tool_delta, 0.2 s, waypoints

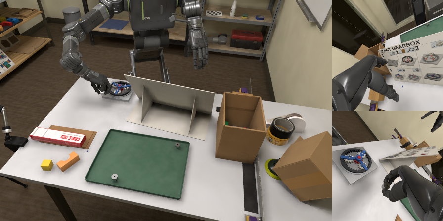R -316 749 958, 1 100 0, 99 0 16, 17, tips 15 32 124, 24 64 125, 6 64 125, -10 43 56, -21 42 51. L 138 565 973, 0 100 0, -23 0 97, 96, tips 15 12 123, 21 -106 124, 4 -106 125, -13 -107 122, -28 -104 102. Base. Camera 871, 1 67 74, 100 -2 0

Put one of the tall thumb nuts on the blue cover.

R500501500500500500485t502513496i499492498m500494498r500500500l500500500 L499500500500500500500 B471530452
